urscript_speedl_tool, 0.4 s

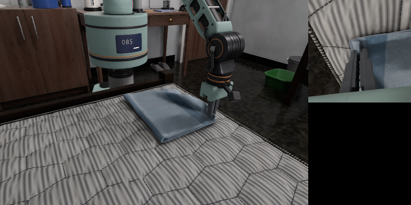R 192 348 511, 0 100 0, -86 0 -52, 3. Camera 914, 1 50 87, 100 -2 0

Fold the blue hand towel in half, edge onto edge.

speedl(in_tool([-0.001, 0.003, 0.011, 0.00, 0.00, 0.00]), a=5)
rq_move(255)
